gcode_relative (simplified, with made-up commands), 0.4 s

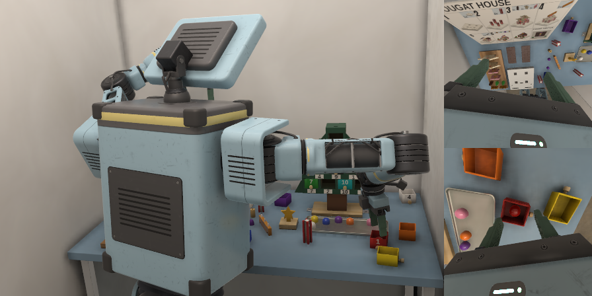R 433 -397 67, 8 -10 -99, -79 -61 0, 62. L 480 296 415, 0 0 -100, 0 -100 0, 110. Base. Camera -937 -794 765, 78 55 -28, 55 -83 -8

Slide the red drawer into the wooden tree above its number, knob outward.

T1 G91 G1 X-5.9 Y-0.4 Z-0.5 A-3.2 B-2.5 C14.4 S62.2
